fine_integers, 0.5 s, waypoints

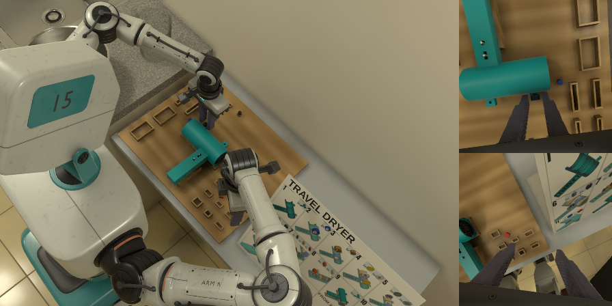R 350 -201 157, 1 0 -100, -53 -85 0, 79. L 498 87 59, -1 0 -100, -5 100 0, 26. Base. Camera 7 -468 1279, 35 31 -89, 76 -64 7
34964,-20148,15703,30211,-8580,98,7947,49846,8695,5895,719,-31337,35,2596,0,0,0

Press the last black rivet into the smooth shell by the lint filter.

34962,-20148,15697,30197,-8599,95,7947,51733,8326,9277,719,-31336,37,2596,-9,2,-1
